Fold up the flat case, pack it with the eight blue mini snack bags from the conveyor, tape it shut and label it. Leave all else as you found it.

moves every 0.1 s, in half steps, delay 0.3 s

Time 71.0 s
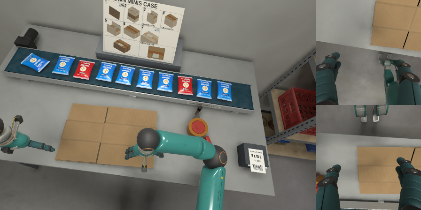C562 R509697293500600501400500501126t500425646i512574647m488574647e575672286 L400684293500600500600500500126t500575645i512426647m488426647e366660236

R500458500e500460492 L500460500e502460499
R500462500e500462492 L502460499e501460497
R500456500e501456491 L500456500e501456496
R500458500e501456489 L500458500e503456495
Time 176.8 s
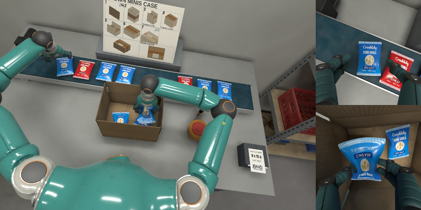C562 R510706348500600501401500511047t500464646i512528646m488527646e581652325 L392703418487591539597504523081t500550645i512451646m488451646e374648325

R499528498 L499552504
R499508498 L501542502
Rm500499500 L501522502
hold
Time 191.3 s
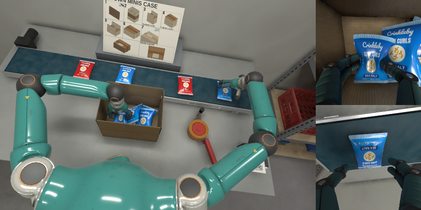C562 R628712392503591541401496516097t500442646i512556647m488556647e613655295 L477723347500600500599500489047t500537646i512473647m488473647e403654342

R498508501500498500500
hold
R500500500
hold
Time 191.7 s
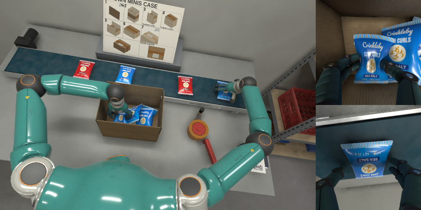C562 R627719393503591541401496516099t500441646i512558646m488558647e613657295 L477723347500600500599500489047t500537646i512473647m488473647e403654342

hold
hold
hold
Rt500508500i500493500m500494500 Lt500499500i500499500m500499500
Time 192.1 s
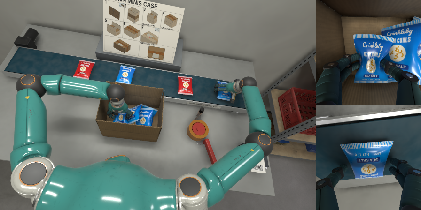C562 R627719393503591541401496516099t500441646i512558646m488558647e613657295 L477723347500600500599500489047t500537646i512473647m488473647e403654342

Rt500514500i500488500m500488500 L500496500t500504500i500493501m500493501
Rt500512500i500488500m500488500 L500474500t500510500i500483500m500483500
Ri500488500m500488500 L500448500t500513500i500481500m500481500
Rt500503500i500489500m500489500 L500418500i500485499m500485499
R500494500t500503500i500495500m500495500 L499396498
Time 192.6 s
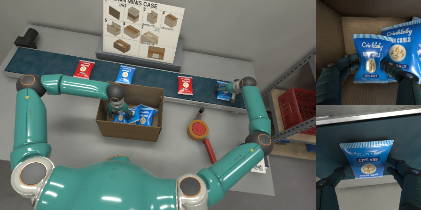C562 R627719393503591541401496516079t500452646i512548646m488548647e613657296 L477721347500600500599500489058t500541646i512466647m488466647e403653342

R500472500t500506500i500495500m500495500 L500382500e501432491
R495446497t500498500i500499500m500499500 L501382504i500499500e501432489
R467426487496500499500t500501500i500494500m500495500e505456490 L502386518
R436418476492500500500t500505499i500491499m500492499 L501398542502500499500
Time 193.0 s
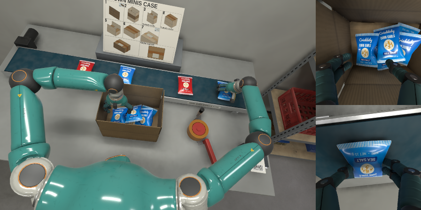C562 R627717393503591541401496516067t500456646i512540646m488540647e613656295 L477700347500600501599500489081t500550646i512451647m488451646e402642341

R409426466487498500500t500509499i500490499m500491499 L503432577504502499500
R395440460485498500500t500509499i500492499m500492499 L506470605504502501500
R389446460484498501500t500508499i500492499m500493499 L506492620506502500500
R391448459484498501500t500505500i500494500m500496500 L507500622508502500500
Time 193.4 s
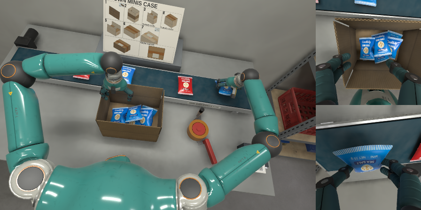C562 R618702389503593538401497516060t500458645i512535646m488534646e614649293 L477679354501600502599499489082t500550646i512451647m488451646e403633339

R388446458484498501500m500497500e485470517 L505508622510502499500
R386446458484498503500 L504518620510502499500
R386446458484496503500t500501500i500497500 L505544610513504500500
R386448458484496501500m500500501 L505574595515504500500
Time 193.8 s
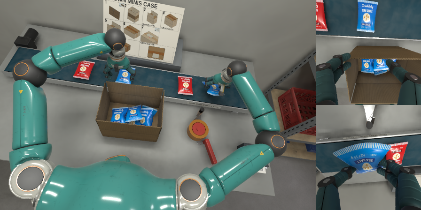C562 R591689379503596526401499515046t500464645i512529646m488527646e613641293 L478678382501600506599500487082t500550646i512451647m488451646e414634342

R387448460484498501500 L504590578516502499500
R384452459484498501500e459474544 L503592562516502499500
R384464457485498500500e455474544 L501576544513504500500
R383476455488498502500 L501552529510502499500
